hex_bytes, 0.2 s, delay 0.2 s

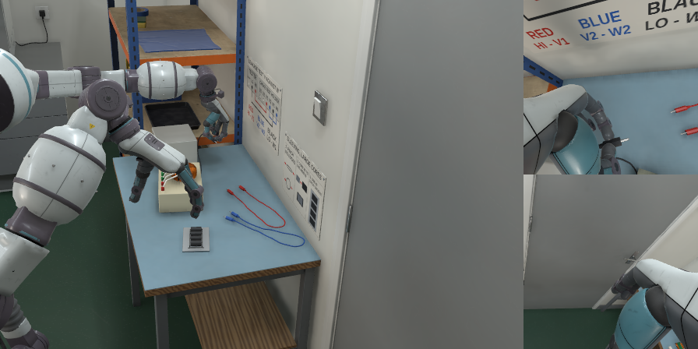R -180 669 1088, 0 100 0, 97 0 -24, 119, tips 21 -13 152, 30 130 154, 6 130 155. L -159 1018 2126, -27 89 -38, -58 -46 -67, 0, tips 25 -45 133, 30 -70 135, 9 -56 78. Base. Camera 1974, 2 48 88, 100 -4 0

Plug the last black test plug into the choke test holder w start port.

80080080080080080000080080080080080080080080080069F91B88D7D78A76EEFF7800800800800800800800800800800800800
